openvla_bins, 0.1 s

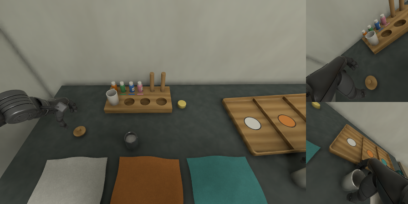R 556 250 476, 0 67 74, 14 -73 67, 79, tips 15 0 124, 24 94 126, 6 93 126, -10 40 66, -21 39 60. L -352 67 586, 0 68 74, 1 74 -68, 68, tips 15 -6 124, 24 -88 125, 6 -88 125, -10 -40 66, -21 -39 59. Base. Head 3 46. Camera 595, 0 -67 -74

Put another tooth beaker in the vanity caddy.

128 128 128 128 128 128 189 128 130 128 128 126 128 128 126 128 128 128 128 128 128 128 128 128 128 128 128 128 179 128 128 128 128 128 128 128 128 128 128 128 128 128 128 128 128 128 128 128 128
